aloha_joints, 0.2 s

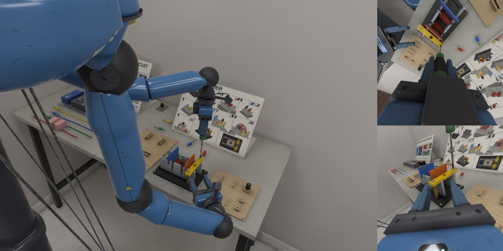R joints 52 -1 64 81 -96 61, 410 -280 88, 67 74 -9, 74 -67 0, 50. L joints -44 52 46 0 -98 164, 530 -223 241, 0 0 -100, 87 50 0, 30. Torso joints 838. Base. Camera -264 -581 855, 73 39 -57, 50 -86 5
[-0.773, 0.906, 0.805, -0.001, -1.707, 2.864, 0.32, 0.904, -0.026, 1.111, 1.417, -1.677, 1.071, 0.53, 0.838, 0.000, 0.000, 0.000]

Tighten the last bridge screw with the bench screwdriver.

[-0.771, 0.911, 0.784, -0.001, -1.692, 2.810, 0.22, 0.903, -0.023, 1.108, 1.417, -1.676, 1.071, 0.53, 0.838, 0.000, 0.000, 0.000]
